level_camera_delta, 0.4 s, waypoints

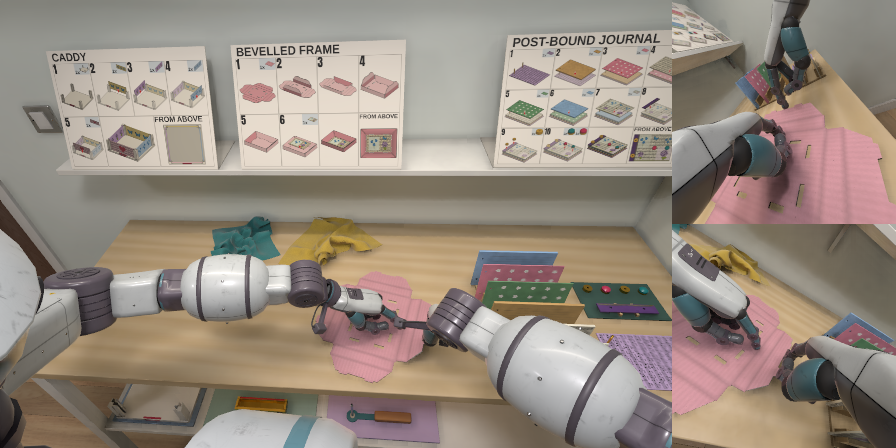R 187 799 473, -3 99 -16, 28 16 95, 0, tips 44 96 117, 40 136 150, 7 50 80. L 41 850 573, 12 99 3, -96 13 -27, 0, tips 45 -96 117, 40 -136 150, 8 -50 80. Base. Camera 1653, -3 65 76, 100 5 0

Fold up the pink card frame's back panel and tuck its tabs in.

R486481505499493503500t500500500i515499499m500500500 L499519500499501510500t500500500i502511504m500500500 B500500501
